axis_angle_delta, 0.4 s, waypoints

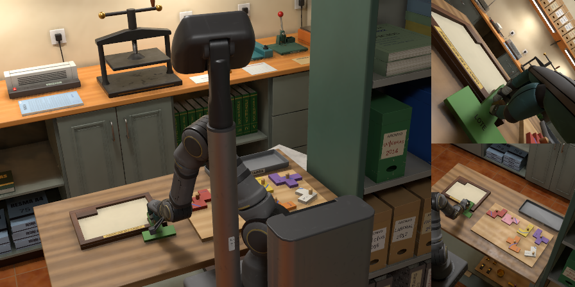R 506 158 894, 39 -3 -92, 91 18 38, 7, tips 13 28 105, 17 46 106, 3 48 105. Base. Camera -908 513 1851, 83 -34 -44, -39 -92 -5

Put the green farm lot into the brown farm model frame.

position: 0.0 0.0 0.4; rotation: -0.03 0.99 0.14 3.6; gripper: 0.0; thumb: 0.1 0.6 -0.2; index: 0.0 -0.4 -0.1; middle: 0.0 -0.1 -0.1
base: 0.0 0.0 0.0
